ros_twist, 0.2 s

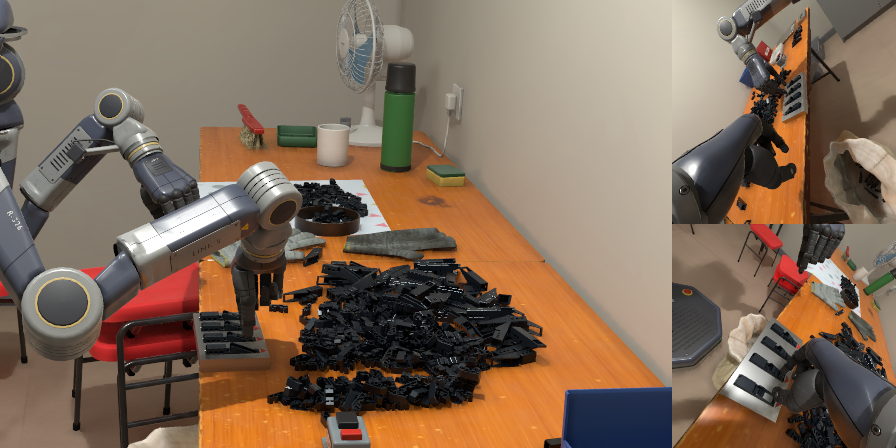R 486 -130 796, 1 -10 -99, -6 99 -10, 10, tips 15 31 124, 14 69 127, 7 44 74, -10 40 66, -21 39 60. L 380 129 843, 26 -1 -97, -46 88 -14, 9, tips 15 -30 125, 15 -64 126, 6 -44 74, -10 -40 66, -21 -39 60. Base. Camera 414 -1565 1377, 13 95 -28, 99 -12 4

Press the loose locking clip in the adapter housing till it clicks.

right_twist: {linear: {x: -0.003, y: -0.003, z: 0.031}, angular: {x: 0.00, y: 0.00, z: 0.00}}
right_gripper: {position: 0.009}
right_thumb: {thumb_x: 0.000, thumb_y: 0.000, thumb_z: 0.000}
right_index: {index_x: 0.008, index_y: -0.026, index_z: -0.006}
right_middle: {middle_x: 0.000, middle_y: 0.000, middle_z: 0.000}
right_ring: {ring_x: 0.000, ring_y: 0.000, ring_z: 0.000}
right_little: {little_x: 0.000, little_y: 0.000, little_z: 0.000}
left_twist: {linear: {x: -0.002, y: 0.001, z: 0.001}, angular: {x: 0.00, y: 0.00, z: 0.00}}
left_gripper: {position: 0.009}
left_thumb: {thumb_x: 0.000, thumb_y: 0.000, thumb_z: 0.000}
left_index: {index_x: 0.000, index_y: 0.000, index_z: 0.000}
left_middle: {middle_x: 0.000, middle_y: 0.000, middle_z: 0.000}
left_ring: {ring_x: 0.000, ring_y: 0.000, ring_z: 0.000}
left_little: {little_x: 0.000, little_y: 0.000, little_z: 0.000}
cmd_vel: {linear: {x: 0.000, y: 0.000}, angular: {z: 0.00}}
